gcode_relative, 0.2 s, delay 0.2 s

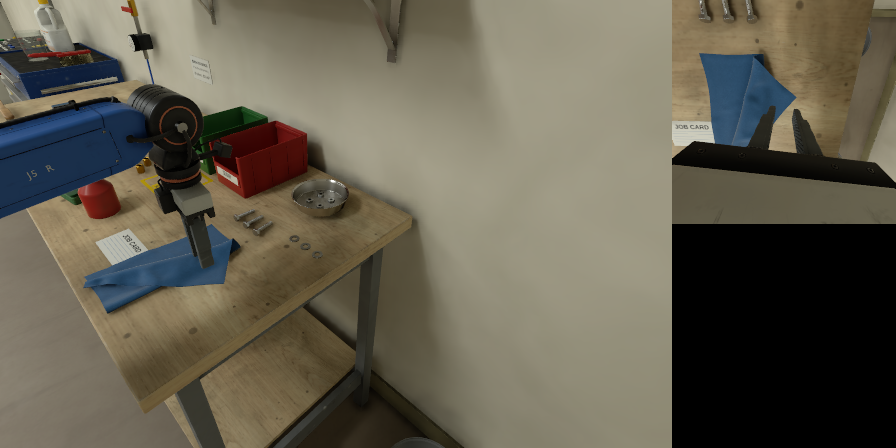R 600 -380 71, 1 1 -100, -79 -61 -1, 32. Camera 53 -641 544, 81 0 -59, 0 -100 0

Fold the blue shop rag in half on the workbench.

G91 G1 X0.1 Y-0.3 Z-0.3 A-0.4 B-0.3 C-0.2 S31.9
